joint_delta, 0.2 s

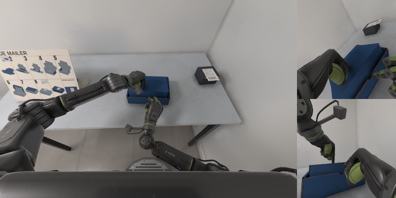R joints 7 9 -63 96 -87 -74 126, 449 -2 906, 91 18 -38, 41 -54 73, 0, tips 21 44 80, 17 48 125, 6 43 74, -10 40 66, -22 39 60. L joints 54 36 -72 102 30 -42 45, 541 28 916, 23 -25 -94, -81 49 -33, 0, tips 21 -45 80, 17 -47 124, 6 -43 75, -10 -40 66, -23 -38 60. Torso joints 460. Base. Head 0 55. Camera 94 1 1418, 57 0 -82, 0 -100 0

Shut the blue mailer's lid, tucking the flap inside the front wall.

R500499500498499500501500t500500500i500500500m500499501r500500500l500500500 L490497499495490506501500t500500500i500502500m500500501r500500500l500500501 B500500500
